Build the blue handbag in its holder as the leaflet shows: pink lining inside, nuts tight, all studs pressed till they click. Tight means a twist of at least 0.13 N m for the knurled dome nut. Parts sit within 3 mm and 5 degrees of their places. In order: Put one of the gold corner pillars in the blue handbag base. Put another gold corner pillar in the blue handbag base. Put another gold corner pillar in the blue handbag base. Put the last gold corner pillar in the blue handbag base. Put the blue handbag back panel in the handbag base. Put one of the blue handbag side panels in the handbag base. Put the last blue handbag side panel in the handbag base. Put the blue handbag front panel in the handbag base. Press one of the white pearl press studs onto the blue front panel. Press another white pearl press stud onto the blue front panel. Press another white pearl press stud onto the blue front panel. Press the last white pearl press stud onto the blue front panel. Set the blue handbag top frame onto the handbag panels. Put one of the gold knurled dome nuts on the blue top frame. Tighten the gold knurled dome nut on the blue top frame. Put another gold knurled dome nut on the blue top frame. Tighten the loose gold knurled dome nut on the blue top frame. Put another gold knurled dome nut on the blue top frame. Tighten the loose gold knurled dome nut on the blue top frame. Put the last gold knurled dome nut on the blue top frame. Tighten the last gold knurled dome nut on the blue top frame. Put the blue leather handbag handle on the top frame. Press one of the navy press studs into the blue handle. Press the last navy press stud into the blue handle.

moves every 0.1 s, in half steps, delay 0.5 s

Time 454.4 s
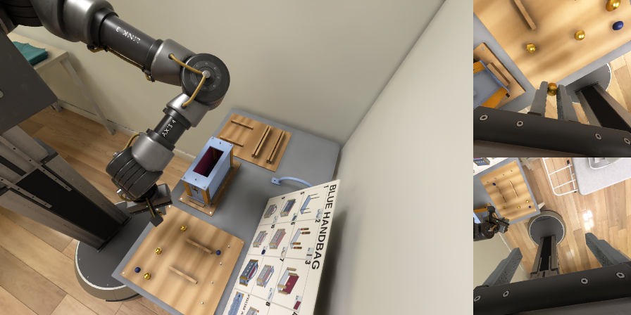C555 R399563248500600500446500416110e361481198 L444670311500600499405500467017e484579347

L557462593500460500500e498456637
L560484603500446500500e484472651
L562498606500436500500
L567504607500428500500
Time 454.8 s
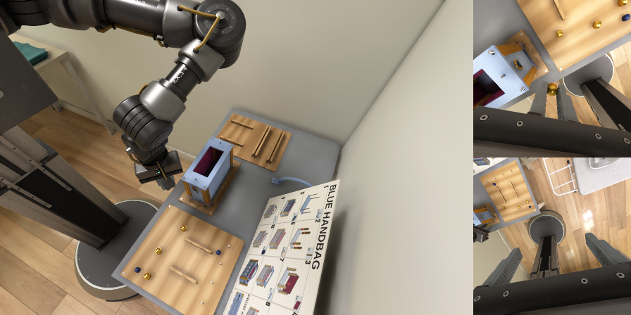C555 R399563248500600500446500416110e361481198 L453651325500600500406500465017e492560361

L565506606500428500500
L560506600500432500500
L553504588500440500500
L541502566501456498500
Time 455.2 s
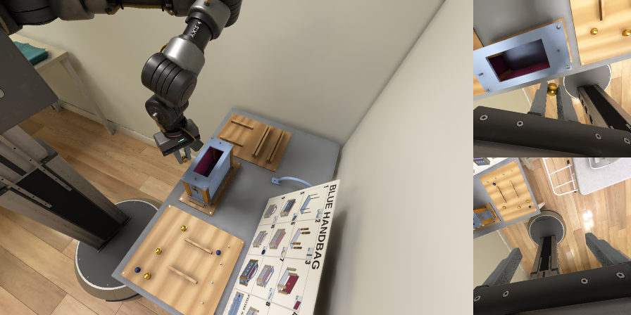C555 R399563248500600500446500416110e361481198 L464645345500600500421500439017e492550388

L527502543503472499500
L513502520503486499500
hold
L501500498500500500500
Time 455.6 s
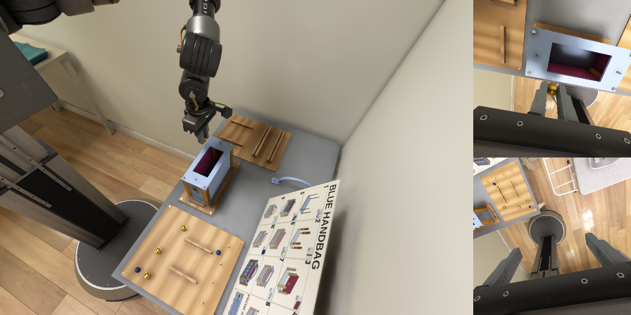C555 R399563248500600500446500416110e361481198 L478646367500600499464499407017e479549422

hold
hold
L498510499500492500500
L498520499500482500500
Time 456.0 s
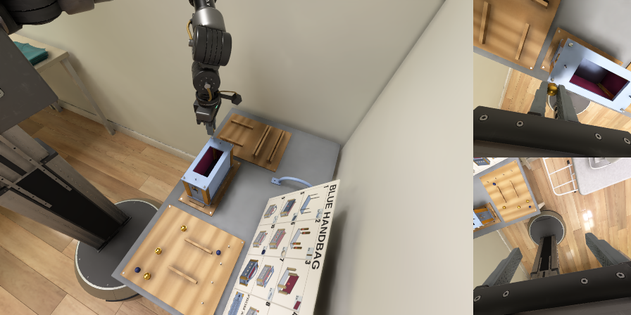C555 R399563248500600500446500416110e361481198 L482646373500600500477500403017e476549426

L498530499500478500500
L499532497498478499500
L498528499
L500520500500502500500
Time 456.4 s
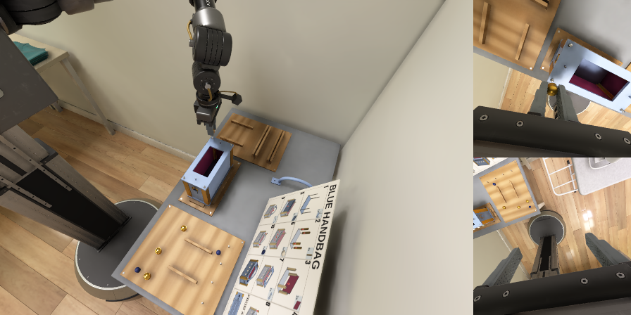C555 R399563248500600500446500416110e361481198 L482647373500600500478500402017e476549426

L500510500500548500500
L500504500500594500500
L500504500500622500500e502496501
L500504500500630500500
